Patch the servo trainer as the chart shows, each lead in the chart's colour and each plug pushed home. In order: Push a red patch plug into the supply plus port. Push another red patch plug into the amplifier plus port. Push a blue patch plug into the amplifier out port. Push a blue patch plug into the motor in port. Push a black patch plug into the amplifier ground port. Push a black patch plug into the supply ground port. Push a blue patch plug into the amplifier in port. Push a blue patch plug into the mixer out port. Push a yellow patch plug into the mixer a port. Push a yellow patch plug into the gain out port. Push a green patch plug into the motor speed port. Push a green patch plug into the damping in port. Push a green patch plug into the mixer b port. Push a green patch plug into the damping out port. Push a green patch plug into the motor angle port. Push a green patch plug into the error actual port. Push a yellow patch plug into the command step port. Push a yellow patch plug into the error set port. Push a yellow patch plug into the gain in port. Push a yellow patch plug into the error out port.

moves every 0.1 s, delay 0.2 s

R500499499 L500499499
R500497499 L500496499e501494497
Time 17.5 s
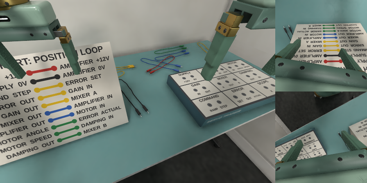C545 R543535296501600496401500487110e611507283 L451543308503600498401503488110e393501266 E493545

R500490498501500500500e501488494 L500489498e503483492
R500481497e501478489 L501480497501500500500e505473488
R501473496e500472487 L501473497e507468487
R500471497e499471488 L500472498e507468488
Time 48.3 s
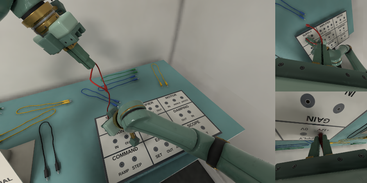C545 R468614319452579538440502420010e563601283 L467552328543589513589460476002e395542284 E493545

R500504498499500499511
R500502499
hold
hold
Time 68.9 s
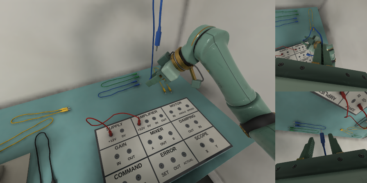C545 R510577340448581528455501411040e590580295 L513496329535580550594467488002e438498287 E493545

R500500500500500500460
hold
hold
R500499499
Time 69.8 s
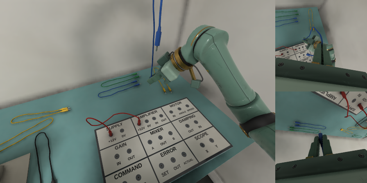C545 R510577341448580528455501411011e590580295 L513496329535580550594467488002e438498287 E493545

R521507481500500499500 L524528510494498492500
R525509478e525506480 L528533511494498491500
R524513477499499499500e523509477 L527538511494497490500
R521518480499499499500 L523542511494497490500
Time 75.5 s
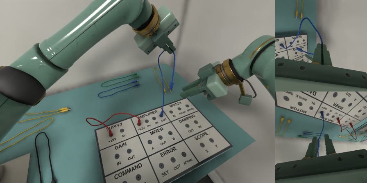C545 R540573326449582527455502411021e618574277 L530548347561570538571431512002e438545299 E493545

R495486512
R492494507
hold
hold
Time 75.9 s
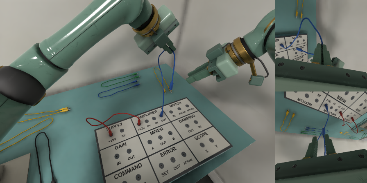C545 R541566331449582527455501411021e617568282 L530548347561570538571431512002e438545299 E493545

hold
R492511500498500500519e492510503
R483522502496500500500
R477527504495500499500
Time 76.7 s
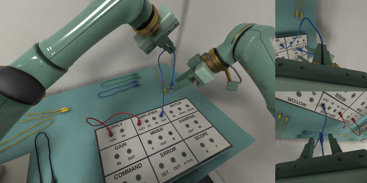C545 R531578334449584520455495411040e608576286 L530548347561570538571431512002e438545299 E493545

R498500500
hold
hold
R500500500500500500460
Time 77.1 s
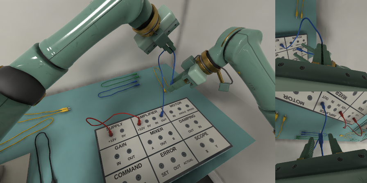C545 R529579335449584520455495411040e607576287 L530548347561570538571431512002e438545299 E493545

hold
hold
hold
hold
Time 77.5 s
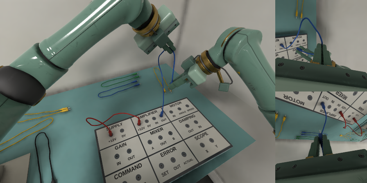C545 R529579335449584520455495411010e607576287 L530548347561570538571431512002e438545299 E493545

hold
R504506499501500500500 L499512499497499499500
R508514498502500500500e503513487 L498527499493499498500
R510523496502500500500e504520480 L499542500489498497500
R512528494503501500500e505523475 L499550501487497496500
R513531494504501500500 L502554501486496495500
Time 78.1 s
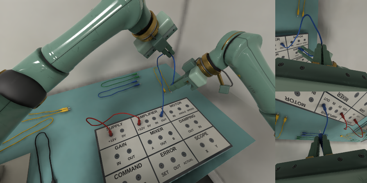C545 R532584334449583522456496411010e608581282 L530558347562571532569431519002e437551298 E493545

R513531496504500500500 L504553500486496495500
R507531498 L501549499486497496500
R502529500502500500500e492520482 L496543499487497496500
R499524500e490517486 L495534500490498496500
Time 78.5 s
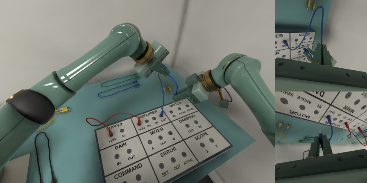C545 R537596332449582526455500411010e609590270 L531578348565573522564432535002e438564295 E493545

R499518499 L497524500493498497500
R500510498 L499511499496499499500
hold
hold
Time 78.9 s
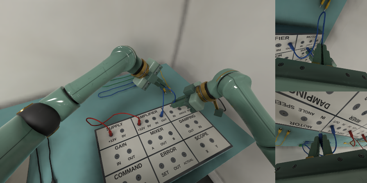C545 R537606332449582527455502411010e606596266 L530591348568572514559434547002e438570293 E493545

L500500500
hold
R500500500
R499505500
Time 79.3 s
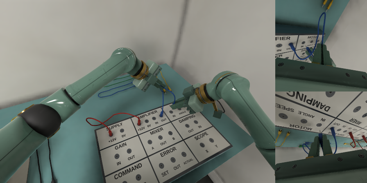C545 R537606332449582527455502411010e606596266 L529592348568572514560435547002e438570293 E493545

R499511500499500499500
R500513499
R500512498
R501511498
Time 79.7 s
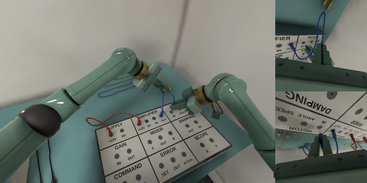C545 R536610332450582526455501411010e605597265 L529592348568572514560435547002e438570293 E493545

R501510499
R501511499
R500510499e495506496
R500509499
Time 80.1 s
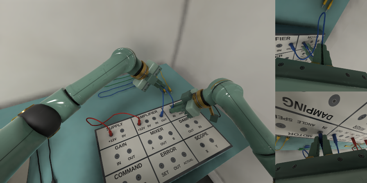C545 R537613333449582527455502411010e605599262 L529591348568572514560435546002e438570293 E493545

hold
hold
R500504499499500499515 L500499500500500500520
R500504499499500499511
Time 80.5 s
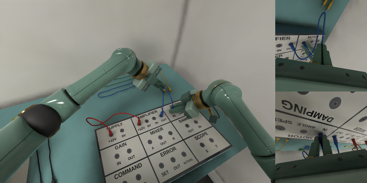C545 R536614333449582527455502411010e604600262 L530591348568572514560435547002e438570293 E493545

R500501500
hold
hold
R500499500
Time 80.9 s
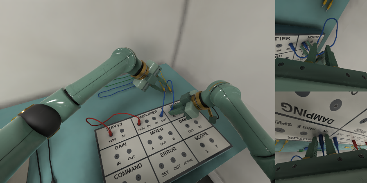C545 R536615332450582526455501411021e603600261 L529591348568572514560435547022e438570293 E493545

hold
hold
hold
hold
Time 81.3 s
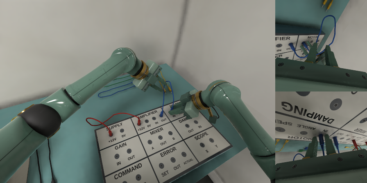C545 R536615332450582526455501411021e603600262 L529591348568572514560435547022e438570293 E493545

hold
hold
hold
hold
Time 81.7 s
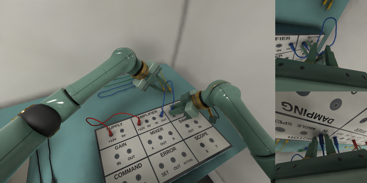C545 R536615332450582526455501411021e603600262 L529591348568572514560435547022e438570293 E493545

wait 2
E502505
E509526
E518554
E525575
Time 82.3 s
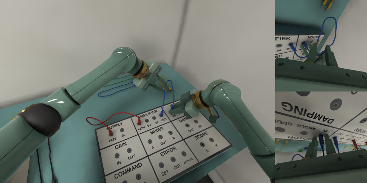C547 R537615332450582527454501411021e604599261 L531591348568572513560435546022e439569294 E494547

E526576
E519555
hold
hold
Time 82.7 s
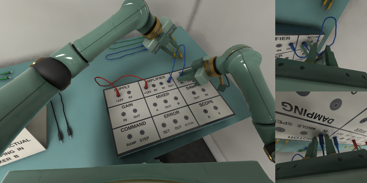C564 R547610332453582532446501416021e606595255 L542586348569572506564435540022e445565304 E499564

hold
hold
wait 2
R506489494 L491489499
R513477489 L481479500499498500500
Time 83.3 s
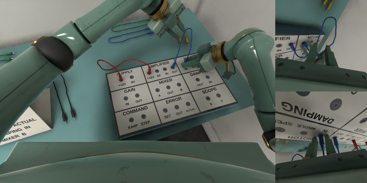C566 R549609332453582532444501417021e606594254 L543586349569572505565435539022e446564305 E500566

R517465488500501499500 L477471500497492502500
R518458489499502498500e527471505 L477469500494487503500
R514451490498503498500e526465513 L472471501492484504500
R508449492497504497500e524459520 L466474501491483503500
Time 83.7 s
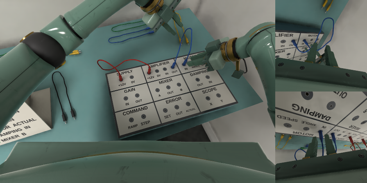C566 R554599329455583533443502418021e616585254 L536577349567573509563437546022e438559307 E500566

R504448496496505495500e520454527 L462476502491483503500
R503448501495506494500e513452533 L461476502491483503500
R496452508494508493500e501453543 L461477502491483502500e469476499
R486458515492510492500e489454551 L462479502491484501500
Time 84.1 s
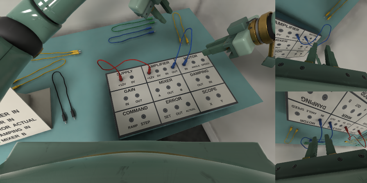C566 R557578326462587532438502421021e624567264 L522566350561578515551446567022e426550308 E500566

R476466521491512492500e476456555 L461480502490484500500
R469473523491513491500e467458553 L461479500490483500500
R466481523491512491500 L463480499491483499500
R465486523491512492500 L465483499491483498500
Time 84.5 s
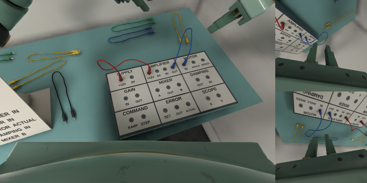C566 R551562333476594526427500432021e616549286 L506557351556580519533457584022e414541306 E500566

R464491521490513493500 L466487499491483498500
R462494519490513493500 L466488497491483497500
R461496513490512494500 L467489494492484496500
R460497507489512495500e451476520 L467489493492484495500
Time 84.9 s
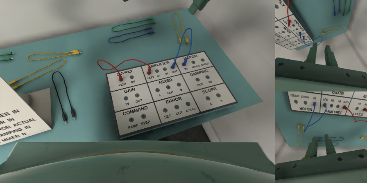C566 R537558343492599514416501446021e598533301 L491551351553582523510468594022e402536302 E500566

R461499502489512495500 L470492493492483495500
R461502498489512496500 L472494493493483495500
R460504492489513496500 L472496491494484494500
R459506485488513497500 L473497489494484493500
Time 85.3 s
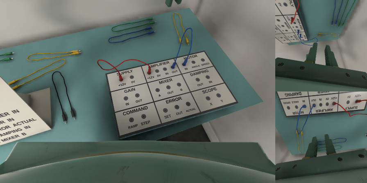C566 R521558346502600498408501462021e578523308 L478547348553580527484479596022e392534294 E500566

R458509479488512497500 L474499488495483492500
R459512476487512498500e462500501 L474500488495483492500
R460515475487512499500e464506501 L474501488496484492500
R461517475488512499500e467510500 L474501488497484492500
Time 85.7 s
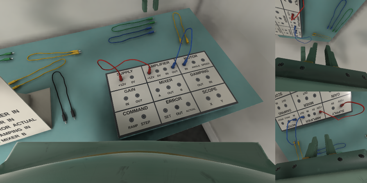C566 R504561340505598479402501479021e560519309 L466546344554577534459489590022e381534284 E500566

R466519478489512499500 L476501488498485492500
R473519482490510500500 L479500490499486493500
R484519489492507501500 L485500492499489495500
R492517494495505501500 L490500495499493496500
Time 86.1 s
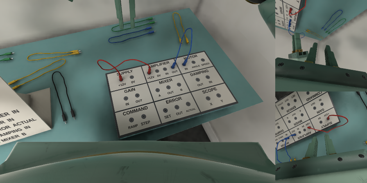C566 R489569331502592462400501497021e549523309 L455547340554572543439499579022e372535272 E500566

R498510498 L495501498500497498500
L498500499
R500500500500500500500 L500499499500500500500
L500499499
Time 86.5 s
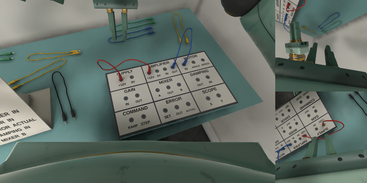C566 R485575329499590456400500503021e547527309 L451547338553570548432502573022e370535268 E500566

hold
hold
hold
B501501504
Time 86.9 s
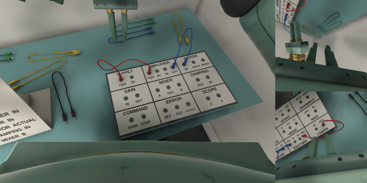C566 R485575329499590456400500503021e547527309 L451547338553570548432502573022e370535268 E500566

B502505515
B504510531
B506514546
B507518559
B508521567
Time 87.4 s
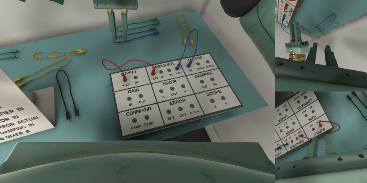C566 R485575329499590456400500503021e547527309 L451547338553570548432502573022e370535268 E500566

R500499499500500500500 B509523571
R500499499 B509523572
B508521568
B507518559
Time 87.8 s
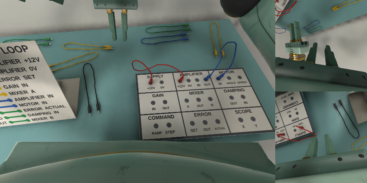C566 R485575329499590456400500503021e543527311 L451547338553570548432502573022e367535265 E500566

B506515546
B504510531
B502505515
hold
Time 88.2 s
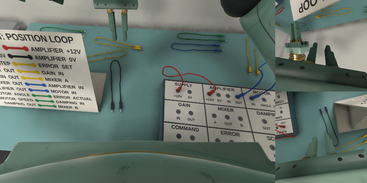C566 R485575329499590456400500503021e546527310 L451547338553570548432502573022e369535267 E500566

hold
hold
hold
hold
